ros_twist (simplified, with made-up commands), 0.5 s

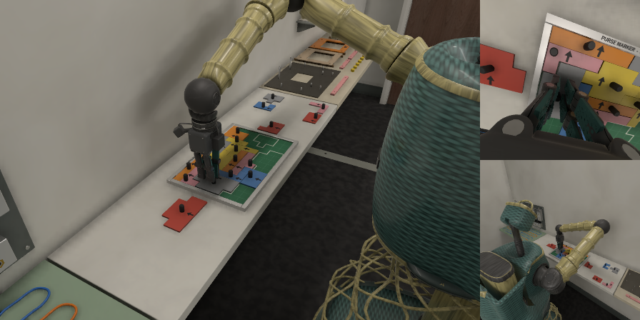R 626 98 43, -1 -3 -100, -11 -99 3, 12. Camera 242 836 657, 30 -76 -57, -93 -37 1

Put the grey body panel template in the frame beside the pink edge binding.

twist: {linear: {x: 0.000, y: -0.001, z: 0.033}, angular: {x: 0.00, y: 0.00, z: 0.00}}
gripper: {position: 0.007}
